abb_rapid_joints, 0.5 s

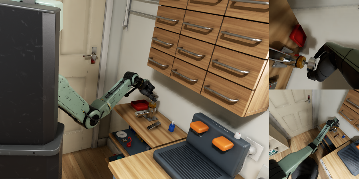R joints 45 36 82 -9 -56 -57, 600 -604 154, -9 -80 -59, 99 -12 0, 34, tips 20 19 149, 20 90 150, 8 54 76, -13 50 68. Torso joints 553. Base. Camera -593 -187 701, 90 -21 -38, -16 -97 16
MoveAbsJ [44.9,35.9,81.6,-9.3,-56.0,-57.0], vmax, fine, tool0;
g_MoveTo 33.5;
Set_thumb [19.6,19.4,148.5];
Set_index [20.4,89.9,149.7];
Set_middle [8.2,54.1,76.0];
Set_ring [-13.3,50.2,68.2];
Set_torso [552.9];
Set_base [0.0,0.0,0.0];

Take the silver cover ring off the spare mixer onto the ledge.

MoveAbsJ [43.7,35.2,84.1,-10.4,-58.0,-56.1], vmax, fine, tool0;
g_MoveTo 18.6;
Set_thumb [21.6,47.4,142.6];
Set_index [23.6,63.2,143.5];
Set_middle [8.2,54.1,75.9];
Set_ring [-13.3,51.2,67.9];
Set_base [0.1,0.0,0.0];
